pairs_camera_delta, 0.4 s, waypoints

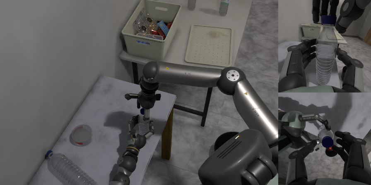R 25 92 1317, -8 61 79, -10 -79 60, 54, tips 0 -31 145, 23 36 146, 0 40 147, -23 28 146. L 19 141 1376, 30 -75 59, 95 20 -24, 50, tips 0 38 145, 23 -26 146, 0 -30 146, -23 -29 146. Camera 1296, -6 -64 -77

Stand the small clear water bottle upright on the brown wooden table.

R: position x=+1 y=+1 z=+0 grip=+15 thumb thumb_x=+0 thumb_y=-11 thumb_z=+0 index index_x=+0 index_y=+5 index_z=+0 middle middle_x=+0 middle_y=+4 middle_z=+0 ring ring_x=+0 ring_y=+12 ring_z=+0 | L: position x=+1 y=+1 z=+0 rotation rx=+0.1 ry=+0.2 rz=+0.3 grip=-15 thumb thumb_x=+0 thumb_y=-18 thumb_z=-3 index index_x=+0 index_y=+6 index_z=-2 middle middle_x=+0 middle_y=+11 middle_z=-2 ring ring_x=+0 ring_y=+11 ring_z=-2
